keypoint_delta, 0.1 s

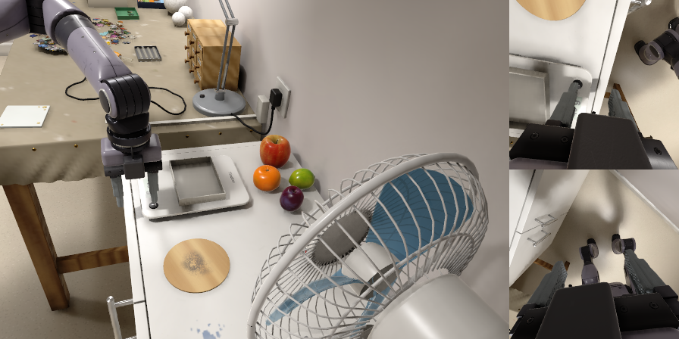R -267 337 130, 0 100 0, -44 0 -90, 94. L -167 500 528, 1 100 0, -95 1 -32, 50. Camera 1351, 7 61 79, 99 -11 0

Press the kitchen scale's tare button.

R500500500 L501490500500500500500500500
